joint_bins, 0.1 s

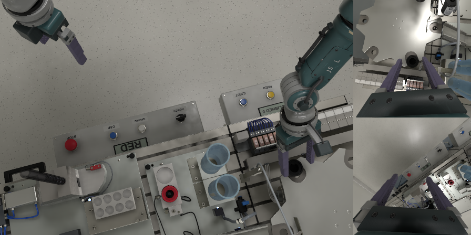R joints 77 8 -79 97 78 -100 86, 295 10 1111, 0 0 -100, 0 100 0, 80. L joints 32 89 -88 93 25 -34 -66, 227 547 953, 29 44 -85, 83 -55 0, 56. Torso joints 736. Camera 444 357 1733, -22 -13 -97, -50 87 0

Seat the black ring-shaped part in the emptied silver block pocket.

128 128 128 128 128 128 128 255 127 124 127 123 125 130 131 180 128
